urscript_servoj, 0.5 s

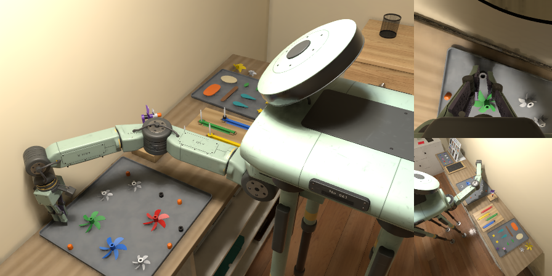R joints -3 99 -90 56 -83 95 -141, 792 347 41, 0 0 -100, 34 -94 0, 14. Torso joints 619. Base. Camera -98 742 1041, 44 -62 -65, -84 -54 -5
servoj([-0.0586, 1.7268, -1.5750, 0.9746, -1.4417, 1.6533, -2.4541])
rq_move(226)
set_torso([0.619])
set_base([0.000, 0.000, 0.0000])

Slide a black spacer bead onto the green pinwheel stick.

servoj([0.3168, 1.7735, -1.5016, 1.4547, -1.3778, 1.6582, -2.2214])
rq_move(255)
set_base([0.000, 0.000, 0.0001])
